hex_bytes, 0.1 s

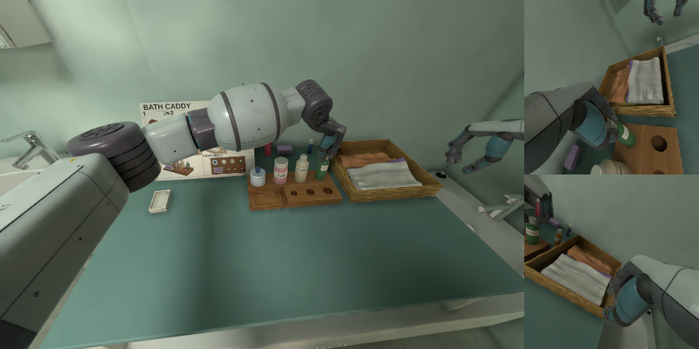R 589 340 438, -1 100 5, -10 -5 99, 26, tips 22 35 153, 30 81 154, 6 82 155. L 230 393 550, 2 100 5, -76 5 -65, 11, tips 22 -40 153, 30 -74 155, 6 -71 154. Base. Head -6 41. Camera 528, 0 66 75, 100 0 0

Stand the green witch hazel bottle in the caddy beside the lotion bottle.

800800800800800800C6480080080080080080080080080080380881C800800800FED800800800800800800800800800800800800800800
